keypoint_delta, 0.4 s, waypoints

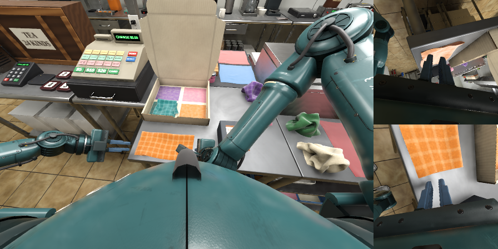R 43 460 214, -16 84 51, 9 -50 86, 14. L -247 456 243, 74 61 28, 9 -50 86, 14. Base. Head 0 52. Camera 496, 0 79 62, 100 0 0

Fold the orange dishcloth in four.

R504498501501500498501501498 L496497501499502499499501498 B500500500 E499499
